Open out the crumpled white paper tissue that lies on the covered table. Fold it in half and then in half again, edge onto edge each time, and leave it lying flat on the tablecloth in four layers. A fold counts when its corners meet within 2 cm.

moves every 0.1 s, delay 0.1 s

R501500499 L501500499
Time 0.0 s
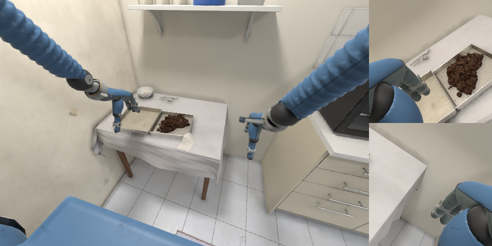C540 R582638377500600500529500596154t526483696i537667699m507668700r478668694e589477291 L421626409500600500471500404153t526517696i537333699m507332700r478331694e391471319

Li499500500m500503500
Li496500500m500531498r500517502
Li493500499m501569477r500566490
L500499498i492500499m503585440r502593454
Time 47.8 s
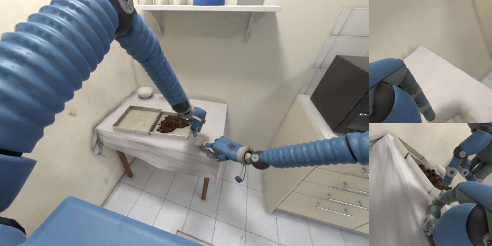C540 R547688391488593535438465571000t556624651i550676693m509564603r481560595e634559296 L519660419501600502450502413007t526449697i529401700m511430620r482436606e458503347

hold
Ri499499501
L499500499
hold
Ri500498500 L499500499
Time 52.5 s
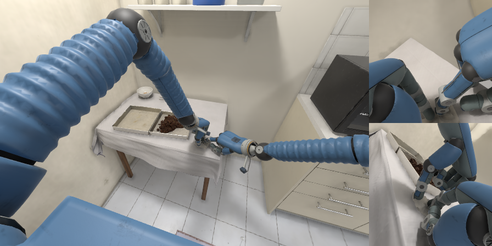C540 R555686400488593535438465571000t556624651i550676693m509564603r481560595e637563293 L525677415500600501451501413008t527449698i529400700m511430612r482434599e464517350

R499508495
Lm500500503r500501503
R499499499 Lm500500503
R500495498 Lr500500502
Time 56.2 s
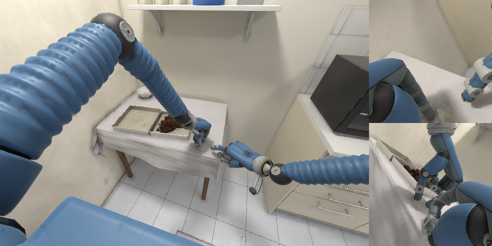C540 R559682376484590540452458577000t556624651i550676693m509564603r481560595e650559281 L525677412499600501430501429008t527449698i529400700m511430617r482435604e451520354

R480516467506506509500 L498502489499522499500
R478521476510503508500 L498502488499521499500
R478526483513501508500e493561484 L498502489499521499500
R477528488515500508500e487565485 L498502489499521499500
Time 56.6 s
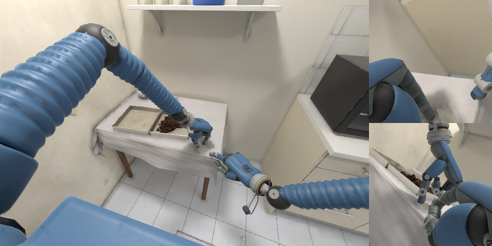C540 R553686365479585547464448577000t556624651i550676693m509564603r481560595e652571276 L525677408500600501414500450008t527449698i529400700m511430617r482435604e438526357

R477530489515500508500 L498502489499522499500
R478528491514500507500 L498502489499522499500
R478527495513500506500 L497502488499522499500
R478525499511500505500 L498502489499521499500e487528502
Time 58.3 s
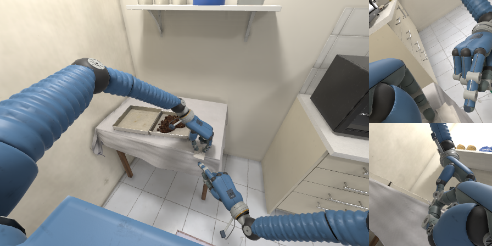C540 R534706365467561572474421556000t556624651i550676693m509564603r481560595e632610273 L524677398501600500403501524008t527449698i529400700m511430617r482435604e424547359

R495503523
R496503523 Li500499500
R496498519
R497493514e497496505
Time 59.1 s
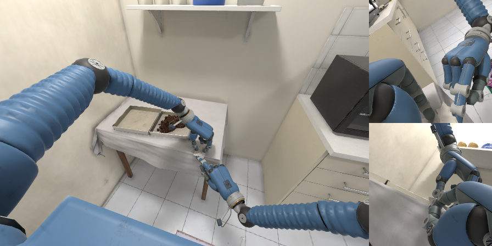C540 R532704375467562571474422556000t556624651i550676693m509564603r481560595e628609277 L524677398501600500403501524008t527449698i529400700m511430617r482435604e425547359

R501484503496500498500
R501484503494500497500
R502484503492500496500
R502484502491499496500
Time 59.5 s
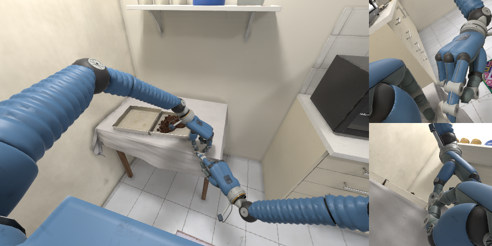C540 R533698377469567568472426561000t556624651i550676693m509564603r481560595e632603279 L524677398501600500403501524008t527449698i529400700m511430617r482435604e425547359

R503484502491499496500
R502485501491499496500
hold
R501495499
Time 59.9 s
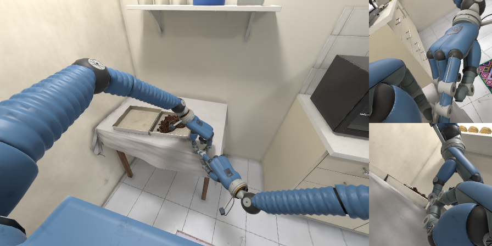C540 R534694377472575560468434568000t556624651i550676693m509564603r481560595e637594281 L524677398501600500403501524008t527449698i529400700m511430617r482435604e425547359

hold
R500499499500500500500
R500500499
hold
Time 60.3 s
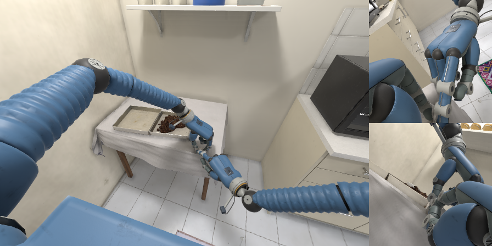C540 R534693377473576558468436569000t556624651i550676693m509564603r481560595e638591282 L524677398501600500403501524008t527449698i529400700m511430617r482435604e425547359

hold
L500497500
L501494502
L503493512
L506495520t500503500i500499500m500500502r500500502
L505503518
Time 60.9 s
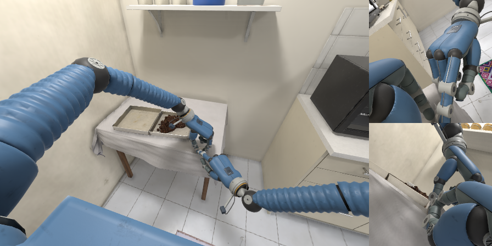C540 R534693377473577558468436569000t556624651i550676693m509564603r481560595e638591282 L524676399501600500403501525008t527449698i529400700m511430617r482435604e425547359

L503509510
L501509502
hold
hold
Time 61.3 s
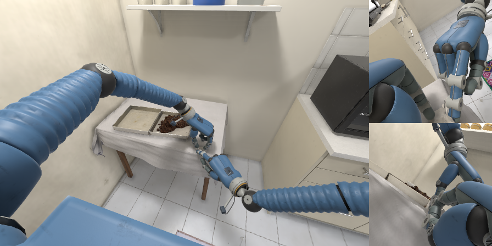C540 R534693377473577558468436569000t556624651i550676693m509564603r481560595e638591282 L526677404501600499403501525011t527452698i529399700m511430619r482435606e429551359

hold
L499502499i499499501
R500500500 Lt499499501
R501497501498500499500e502495501 Li499498501
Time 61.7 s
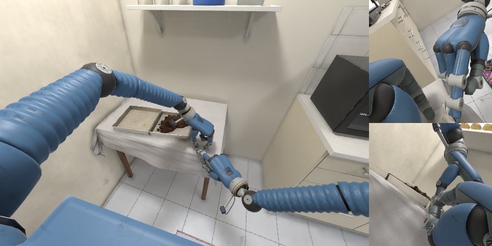C540 R534693377473577558468436569000t556624651i550676693m509564603r481560595e638591282 L526677404501600500403501525011t527452698i529400700m511430619r482435606e429550360

R502493503494500497500e503486505
R503489504492500496500
R503488504490500496500
R503488503490500495500
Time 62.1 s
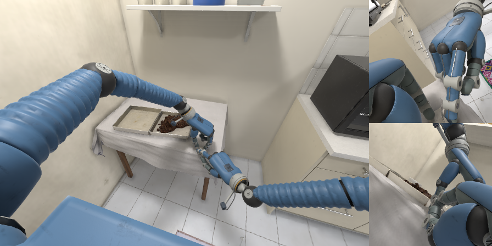C540 R535691378475581553466441573000t556624651i550676693m509564603r481560595e639587283 L526677404500600500403501524011t527451699i528399700m511430619r482435606e429550360

R503488503489499495500 Lt499500499
R503489504488499494500 Li499498500
R503491504487500494500
R502494504490500495500
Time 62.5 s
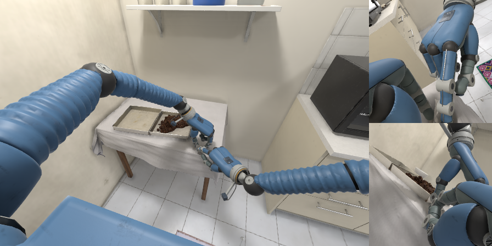C540 R536688379480588542463453580000t556624651i550676693m509564603r481560595e639575288 L526677404501600500403501525011t526451698i528399700m511430619r482435606e429550360

Li499498500
R501499500
R501499499499500499500 Lt500501501
hold
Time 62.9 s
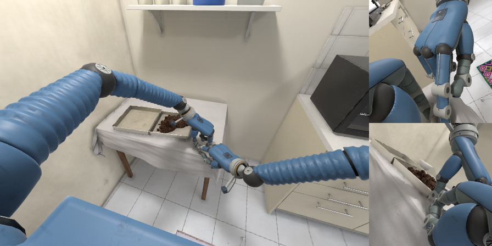C540 R537687379483592536461460583000t556624651i550676693m509564603r481560595e636566293 L526677404501600500403501525011t526451698i528399700m511430619r482435606e429551359

Li499498500
Lt501502500
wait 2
R500502500 Li499500500
R501504501499500499500
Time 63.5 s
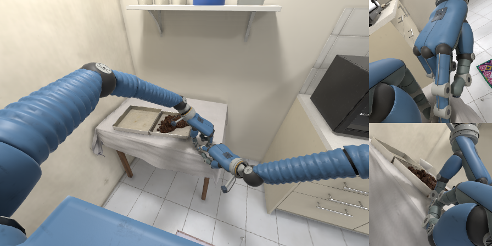C540 R537687379484592535461461584000t556624651i550676693m509564603r481560595e635565293 L526677404501600500403501525012t526451698i528398700m511430619r482435606e429550359

R501506502
R501506502
Li500500501
R501503499
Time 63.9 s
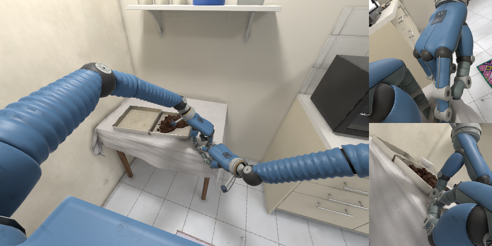C540 R537688380484593534461462584000t556624651i550676693m509564603r481560595e634565294 L526677404501600500403501525012t527452698i528398700m511430619r482435606e429550359

hold
hold
Lt499500500i500500499
hold
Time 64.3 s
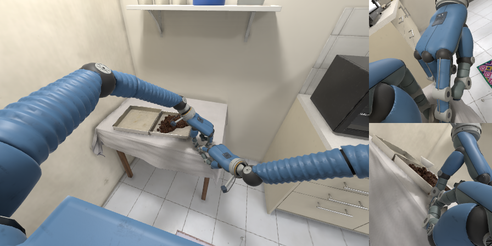C540 R538689380484593534461462584000t556624651i550676693m509564603r481560595e634566294 L526677404501600500403501524012t527452698i528398701m511430619r482435606e428551359

Ri500499500
hold
hold
hold
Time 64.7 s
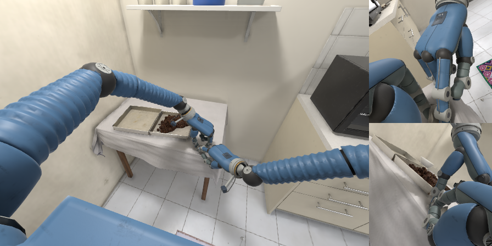C540 R538689380484593534461462584000t556624651i550676693m509564603r481560595e635566294 L526677404501600500403501524011t527452698i529399700m511430619r482435606e429550359

R500502499
hold
R500503499i500498501 Li500499501
hold
L500499501t499500501
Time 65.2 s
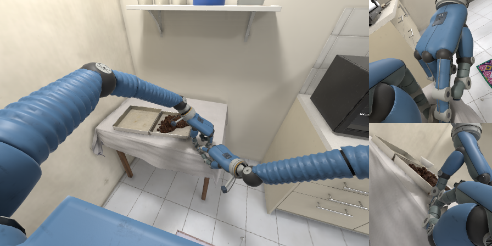C540 R538689380484592535461462584000t556624651i550677693m509564603r481560595e635566294 L526677404501600500403501525011t527452698i529399700m511430619r482435606e429550360

Ri499497501 L501495504
L502489509i499499500
L504483513
L504476513t501500499
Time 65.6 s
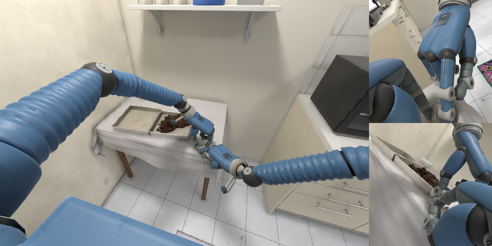C540 R537689380484592535461461583000t556624651i550676693m509564603r481560595e635567293 L526675406501600500403501525012t526452699i528398700m511430619r482435606e429550359

L503473511
Ri500497502 L501479506
L500489502
hold
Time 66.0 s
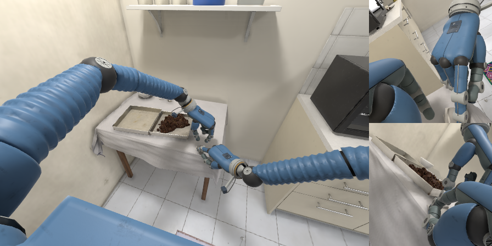C540 R537689380484592535461461583000t556624651i550676693m509564603r481560595e635567294 L527667410501600500403501525012t527452698i528398700m511430619r482435606e431546359

Ri499496501 L500500499
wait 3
L501500499
hold
hold
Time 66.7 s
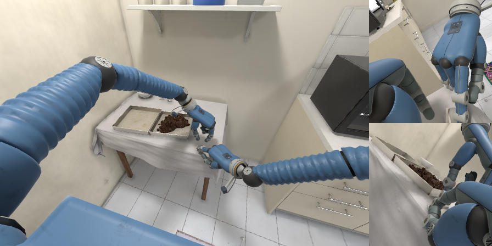C540 R537689380484592535461461583000t556624651i550676693m509564603r481560595e635567293 L527667410501600500403501525012t527452698i528398700m511430619r482435606e431546359

Ri500496501
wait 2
R500501499
R500498499
R500494497
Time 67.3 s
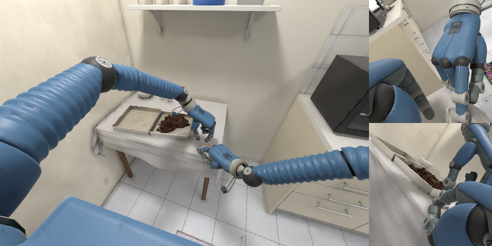C540 R537689380484592535461461584000t556624651i550675693m509564603r481560595e635567293 L528667410501600500403501525012t527452698i528398700m511430619r482435606e431546359

R501490494
R503487489i500499501
R509489485i500502500e512493492
R513492482i500503499
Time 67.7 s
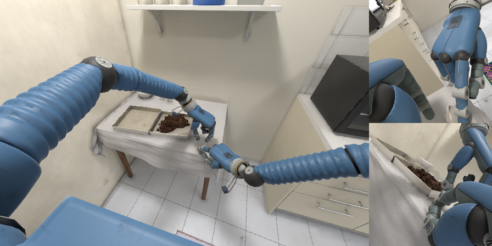C540 R538686377484592535461462584000t556624651i550673694m509564603r481560595e636564293 L528667410501600500403501525012t527452698i528398700m511430619r482435606e431546359

R512497486
R507499492
R502501497
hold
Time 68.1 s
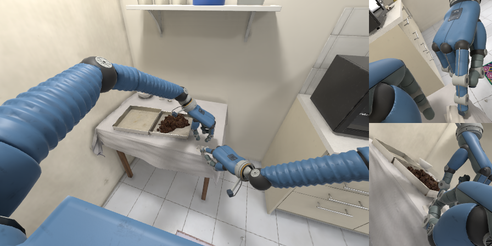C540 R541684373484592535461462584000t556624651i550675693m509564603r481560595e640562290 L528667410501600500403501524012t527452698i528398700m511430619r482435606e431546359

hold
hold
R498500504
R496501509
R496504513
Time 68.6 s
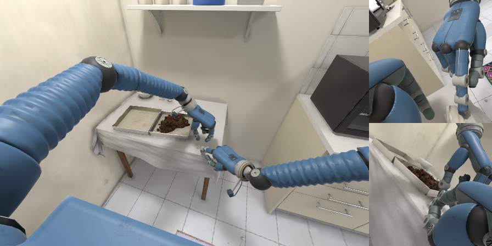C540 R542684374484593534461462584000t556624651i550675693m509564603r481560595e640562290 L528667410501600500403501524012t527452698i528398700m511430619r482435606e431546359

R498509512
R500513509
R501514504
R501511501
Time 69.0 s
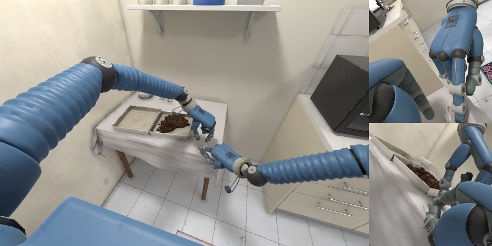C540 R541687378484593534461463584000t556624651i550675693m509564603r481560595e637563292 L528667410501600500403501525012t527452698i528398700m511430619r482435606e431546359

R501504500
R501498498
R501492496
R503489493i500499501 L500500498
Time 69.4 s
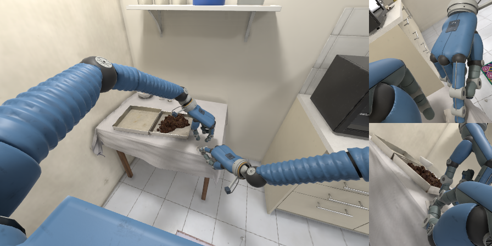C540 R541689379484592535461462584000t556624651i550676693m509564603r481560595e637566292 L528667410501600500403501524012t527452698i528398700m511430619r482435606e431546359

R505489491
R506496495
R506503501
R504511504
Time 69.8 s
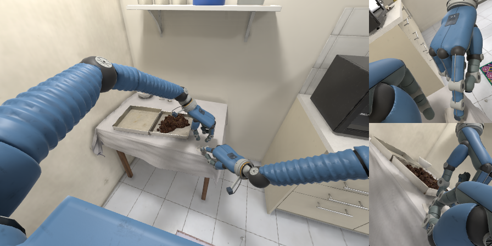C540 R542685377484592535461462584000t556624651i550676694m509564603r481560595e639563291 L528667410501600500403501525012t527452698i528398700m511430619r482435606e431546359

R503513503
R502510501e499513498
hold
R500497498i500499500
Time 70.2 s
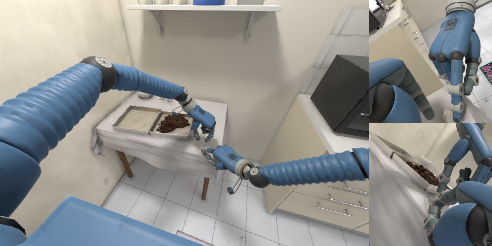C540 R544689378484593534461462584000t556624651i550677693m509564603r481560595e639565290 L528667410501600500403501524012t527452698i528398700m511430619r482435606e431546359

R500492496
R502486490i500498500
R504485485
R504489486
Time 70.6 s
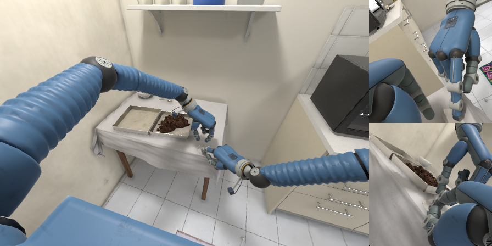C540 R544687377484592535461462584000t556624651i550675693m509564603r481560595e640564289 L528667410501600500403501525012t527452698i528398700m511430619r482435606e431546359

Ri500501500
hold
hold
hold
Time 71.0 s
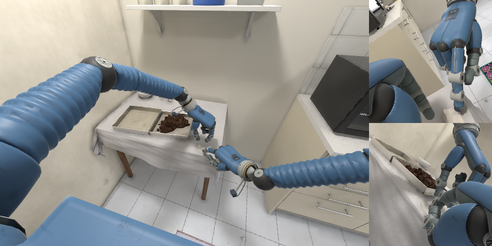C540 R545684374484592535461462584000t556624651i550676693m509564603r481560595e642562288 L528667410501600500403501525012t527452698i528398700m511430619r482435606e431546359

R504502505
R508505510
R508512511
R505517506
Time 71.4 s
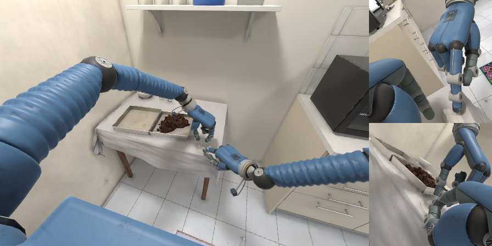C540 R546685375484593534461462584000t556624651i550676693m509564603r481560595e642562288 L528667410501600500403501525012t527452698i528398700m511430619r482435606e431546359

R501515502
hold
R500497499
R500492500
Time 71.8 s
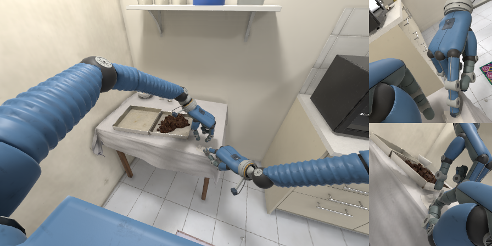C540 R547689377484593534461462584000t556624651i550677693m509564603r481560595e642565288 L528667410501600500403501524012t527452698i528398700m511430619r482435606e431546359

R501489504i500498501
R502492507i500499500e500496501
R502502507
R502511504
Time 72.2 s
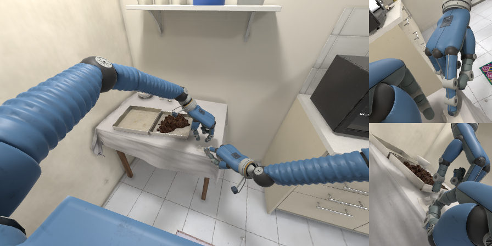C540 R548686378484593535461462584000t556624651i550675694m509564603r481560595e642563288 L528667410501600500403501524012t527452698i528398700m511430619r482435606e431546359

R500512501i500501500
R500506501
R500498499
R500492500i500498501
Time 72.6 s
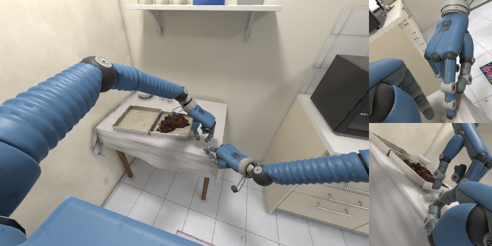C540 R548689380484593534461462584000t556624651i550677693m509564603r481560595e641566288 L528667410501600500403501524012t527452698i528398700m511430619r482435606e431546359

R501489503
R501491506
R502502506
R501511505
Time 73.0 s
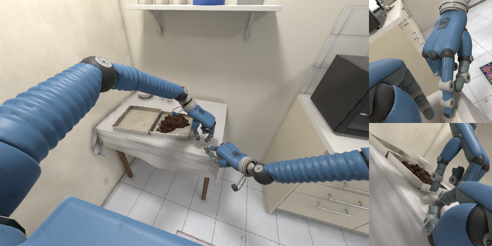C540 R548686381484593534461462584000t556624651i550675694m509564603r481560595e642563289 L528667410501600500403501525012t527452698i528398700m511430619r482435606e431546359

R500512502
hold
R501498499
R499492499
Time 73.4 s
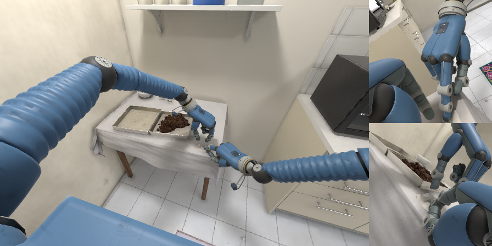C540 R548689382484593534461462584000t556624651i550676693m509564603r481560595e641565289 L528667410501600500403501525012t527452698i528398700m511430619r482435606e431546359

R493486498
R485483496
R474486493e486491513
R466492492
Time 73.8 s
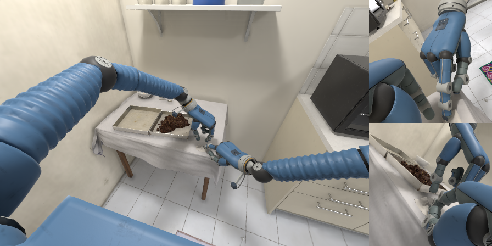C540 R547685382484592535461462584000t556624651i550675694m509564603r481560595e640562290 L528667410501600500403501525012t527452698i528398700m511430619r482435606e431546359

R467501495
R473507498
R485515501
R493519501
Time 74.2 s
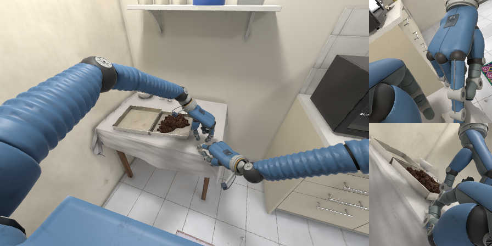C540 R536684380485593534461462584000t556624651i550675694m509564603r481560595e634562295 L528667410501600500403501525012t527452698i528398700m511430619r482435606e431546359

R498516500
R500508500
R501498500i500499500
R501492500
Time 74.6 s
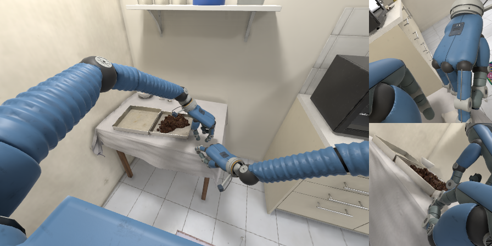C540 R534689381484593535461462584000t556624651i550677693m509564603r481560595e632566296 L528667410501600500403501524012t527452698i528398700m511430619r482435606e431546359

R502490503
R502491505
R502501505
R501510504e498512499
